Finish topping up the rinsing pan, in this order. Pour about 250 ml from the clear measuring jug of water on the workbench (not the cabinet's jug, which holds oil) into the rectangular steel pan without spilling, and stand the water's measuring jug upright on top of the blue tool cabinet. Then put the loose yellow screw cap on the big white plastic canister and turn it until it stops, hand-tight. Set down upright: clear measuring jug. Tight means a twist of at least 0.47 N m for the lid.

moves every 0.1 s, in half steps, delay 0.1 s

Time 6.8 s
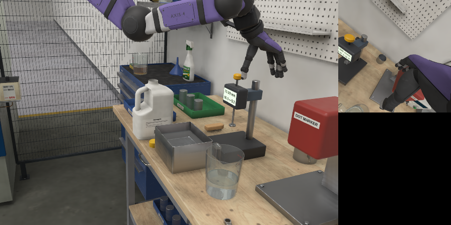C521 R571556476496600501593503537093t515490622i521603619m504605623r487605619l472601598e481523471

hold
R499500502503502499500
R498502504505504498500
R497504507510510496500
R495506511516516494500
R493506512521522491500
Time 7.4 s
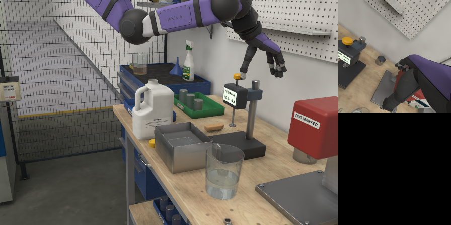C521 R570557477500600509595498531093t515490622i521603619m504605623r487605619l472601598e478527472

R491506511524524489500
R487504510527524487500
R484500506529524488500
R481496503528524490500
R478494501528524490500
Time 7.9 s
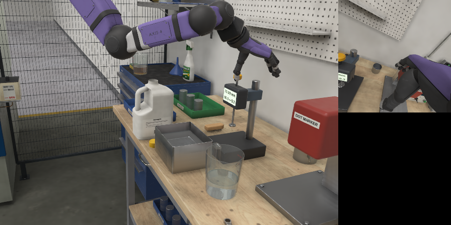C521 R567558480514594531598483507093t515490622i521603619m504605623r487605619l472602598e466539475

R475494498531522489500
R470494494531522489500
R465492490532522492500
R457492488532520492500
R454490485534518492500
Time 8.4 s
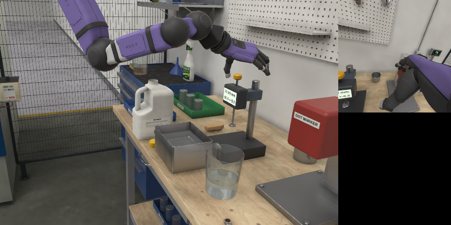C521 R559555480530580551595476481093t515490622i521603619m504605623r487605619l472602598e451549478

R452494486533518494500
R450494485533518494500
R443496487535518495500
R438496487534518497500
R436498493534518497500
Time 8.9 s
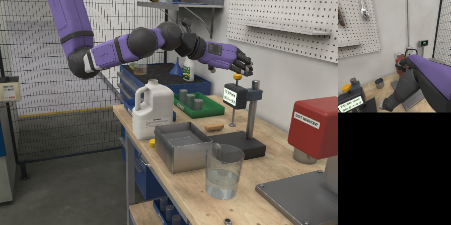C521 R544553477544560567589482458093t515490622i521603619m504605623r487605619l472602598e435556483

R431500499535518495500
R425500503535518495500
R419498512534518497500
R417498522532520496500
R419494529530520495500
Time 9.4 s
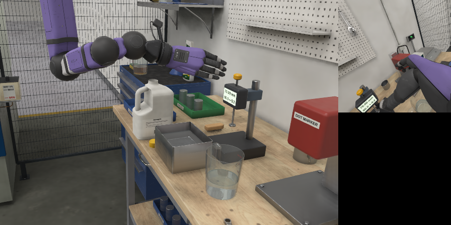C521 R524552479559536573579494439093t515490622i521603619m504605623r487605619l472602598e416560499

R423488533526520494500
R441486527519516495500
R460490522512510497500
R481492509506506496500
hold
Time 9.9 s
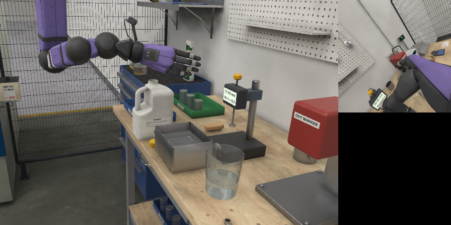C521 R511549486569522569570502429093t515490622i521603619m504605623r487605619l472602598e402559517

hold
hold
hold
hold
B500497503
B500491508
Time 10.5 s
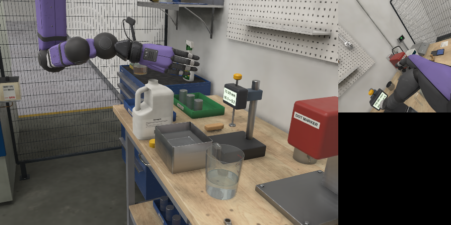C521 R511549486569522569571502429093t515490622i521603619m504605623r487605619l472602598e402559517

B500484513
B500477518
B499471524
B499465529
B498460533
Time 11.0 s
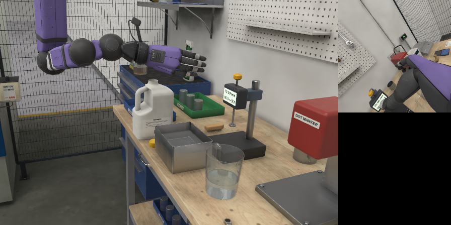C521 R517549482563522574576502435093t515490622i521603619m504605623r487605619l472602598e406559504

B496455537
B495449541
B493444544
B490440547
B487437550
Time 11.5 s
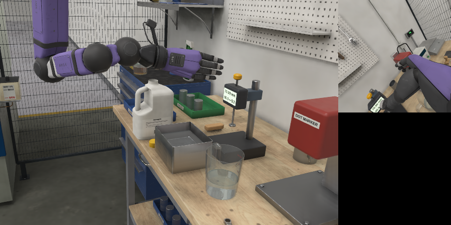C521 R528549471551522583585502447093t515490622i521603619m504605623r487605619l472602598e414559476

B485434553
B482432555
B478431556
B474431556
B471432556
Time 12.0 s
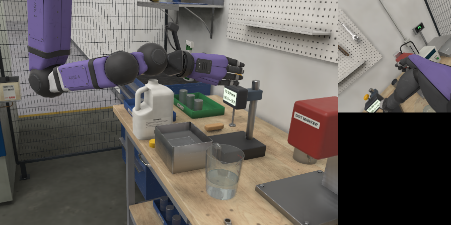C521 R539549456534522592594501465093t515490622i521603619m504605623r487605619l472602598e427559438

B469433557
R500498500 B467435556
B465438555
B464443553
B463447551
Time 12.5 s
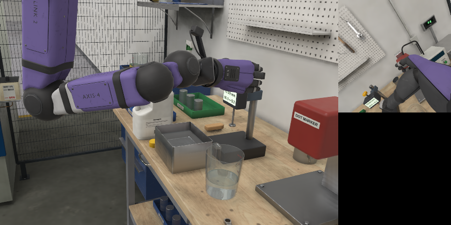C521 R546549440514522597599501485093t515490622i521603619m504605623r487605619l472602598e440559399

B464451548
B465456545
B466462541
B469466537
B472471533
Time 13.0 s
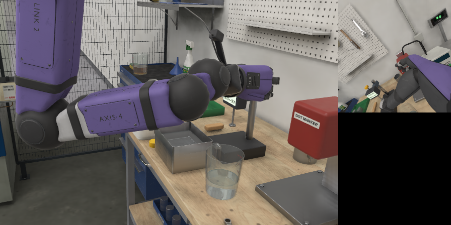C521 R549549426498522597600502502093t515490622i521603619m504605623r487605619l472602598e451559369

B475476529
B479480525
B483485519
B487490514
B492494509
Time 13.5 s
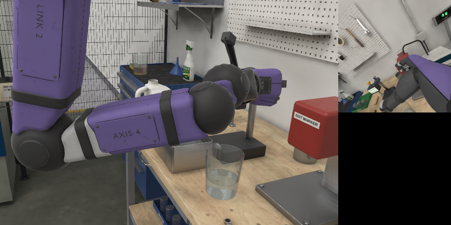C521 R549549419490522597599502510093t515490622i521603619m504605623r487605619l472602598e456559354

B497497504
hold
hold
hold
hold
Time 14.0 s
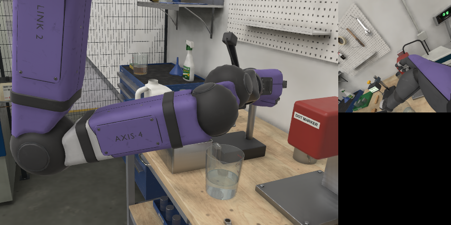C521 R549549419489522597599501511093t515490622i521603619m504605623r487605619l472602598e457559353

R500502500
R500508500e500508500
R500516500e500516500
R500524500e500526500
R500530500e500532500
R500538500e500538500
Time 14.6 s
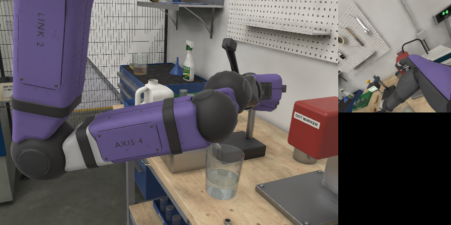C521 R549553419489522597599501511093t515490622i521603619m504605623r487605619l472602598e456563353

R500546500e498540499
R500552500e496542500
R500550500e497542501
R500544500e500542500
R500540500e500542500
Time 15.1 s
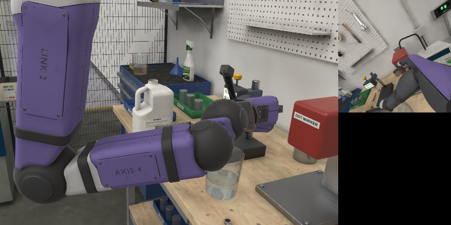C521 R549566419489522597599501511093t515490622i521603619m504605623r487605619l472602598e456574353

R500540500e500542500
R500542500e500542500
R500540500e500542500
R500542500e500542500
R500542500e500542500
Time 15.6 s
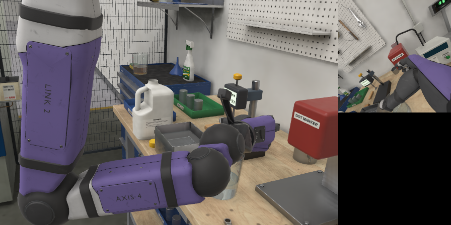C521 R549577419489522597599501511093t515490622i521603619m504605623r487605619l472602598e456586353

R500544500e500542500
R500542500e500542500
R500540500e500542500
R500542500e500542500
R500542500e500542500
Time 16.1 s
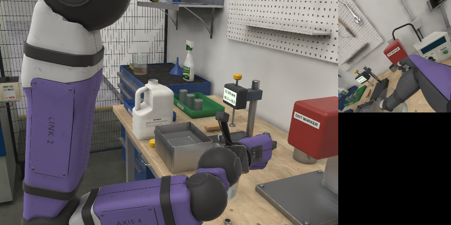C521 R549588419489522597599501511093t515490622i521603619m504605623r487605619l472602598e456597353

R500540500e500542500
R500540500e500542500
R500540500e500542500
R500542500e500542500
R500544500e500542500
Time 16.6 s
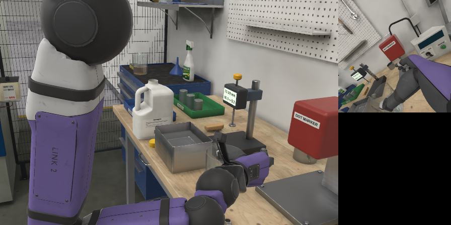C521 R549599419489522597599501511093t515490622i521603619m504605623r487605619l472602598e456608353

R500544500e500542500
R500542500e500542500
R500540500e500542500
R500540500e500542500
R500540500e500542500
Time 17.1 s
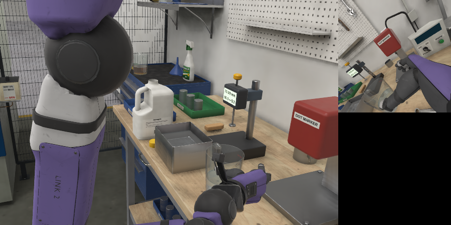C521 R549610419489522597599501511093t515490622i521603619m504605623r487605619l472602598e456619353

R500542500e500542500
R500542500e500542500
R500542500e500542500
R500538500e502542501
R500530500e504542500
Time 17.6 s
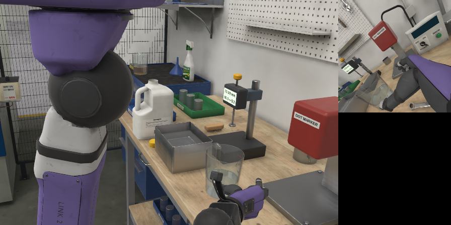C521 R549621419489522597599501511093t515490622i521603619m504605623r487605619l472602598e456630353

R500522500e504534500
R500512500e503520499
R500506500
hold
hold
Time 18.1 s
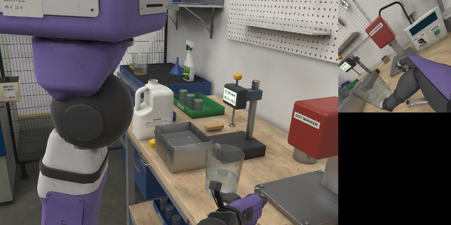C521 R549625419489522597599501511093t515490622i521603619m504605623r487605619l472602598e457635353

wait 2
Rt500496500i500506498m500503499r500501500
R500500500t500486496i500514493m500511494r500506497l500503498
Rt500479490i500522485m500518489r500514492l499507495
Rt501479485i500520484m500523483r500521485l498514488
Rt499486488m500515487r500519485l497518482
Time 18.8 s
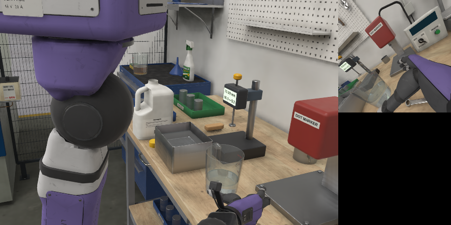C521 R549625419489522597599501511093t515470614i521624606m504623612r487619613l471609593e457635353

Rt499493492i500506492m500509491
Rt500497496r500504495
Rm500502498r500503496l499504495
R501502503
R501506509504500500500
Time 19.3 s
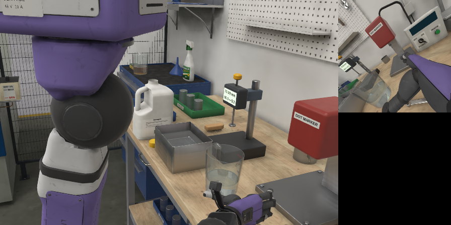C521 R549626419489522597599501511093t515463605i521630599m504632603r487632600l468624577e457635353

R503512519511502500500
R502524536516502503500
R503534549523504503500
R505540556525504502500
R502538557523504501500
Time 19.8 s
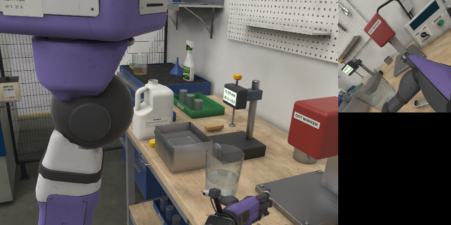C521 R550632430490506599600501509093t515463605i521630598m504632603r487633599l468624576e454635348

R505528556517504501500
R501518555510504502500
R499510554
R497506553
R497504553
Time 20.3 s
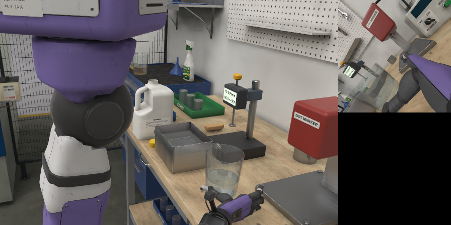C521 R550636444492497600600501508093t515463605i521630598m504632603r487633599l468624576e461636344

R496502550
R496500542
R498500532
R499500523
R500500520
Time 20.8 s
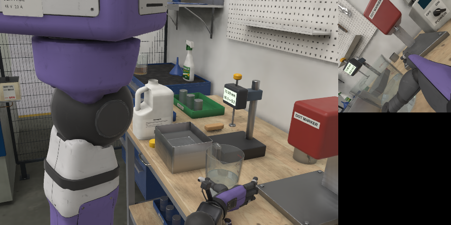C521 R549636455493497600600501507093t515463605i521630598m504632603r487633599l468624576e467636345

R499500517
R500498515
R499498513
R501500509
hold
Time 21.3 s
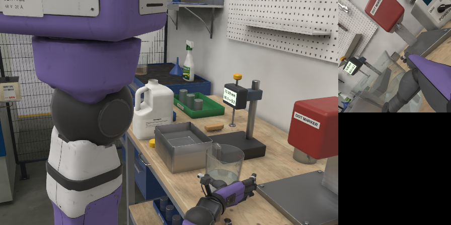C521 R549636458493498600600501507093t515463605i521630598m504632603r487633599l468624576e469637347

R500500500
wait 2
Rt500505503i500495505m500495505r500495505l502496505
hold
Rt500500499m500494505r500494505
Ri500496504m500494505r500494505l500499502
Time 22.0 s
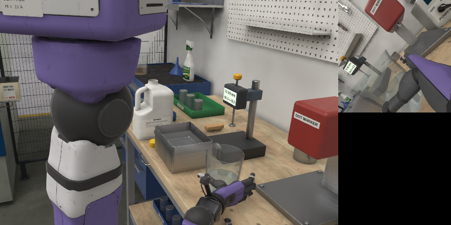C521 R549636458493498600600501507093t516465607i521626603m504628607r487628604l469621581e469637346

Ri500496504m500494505r500494505
Rt500499499i500496504m500495504r500495504l500499502
Ri500495504m500495504r500495504l501497504
Ri500495504m500495504r500495504l502496505
Ri500494504m500495504r500495504l502496505
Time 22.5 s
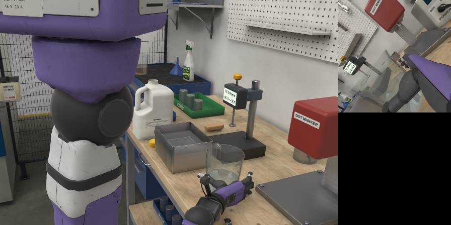C521 R549636458493498600600501507093t515464605i521620609m504620614r487620610l470618584e469637346

Ri500495504m500494504r500494504l501495505
Ri500495504m500494504r500494504l501495505
Ri500495503m500494503r500494504l500495504
Ri500493504m500494503r500494503l500495504
Ri500494504m500494503r500493503l500495504
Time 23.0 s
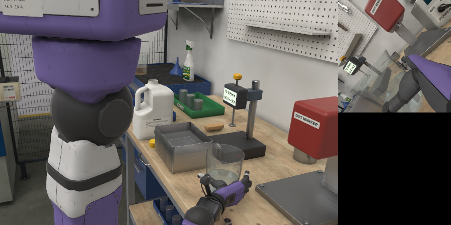C521 R549636458493498600600501507093t515464605i521612614m504611620r488611617l472610592e469637346

Ri500495503r500493502l500495504
Ri500494503m500496502l500495504
Ri500494503m500495501r500495501l500495503
Rr500494500l500495503
Ri500501500m500495500
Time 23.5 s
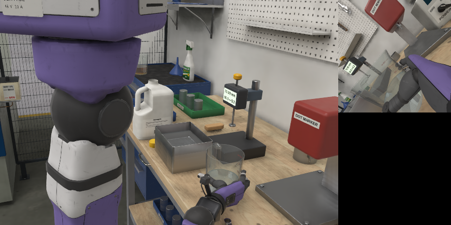C521 R549636458493498600600501507093t515464605i521603619m504602623r488601620l471602598e469637346

Rm500496500r500495500
Rm500496500r500495500
Rm500495500r500499500
R499500502t500506504i500495501m500498500r500499500l500496502
R499500502t500518512i500487504m500494501
Rt501530516i500479504m500489500r500496501
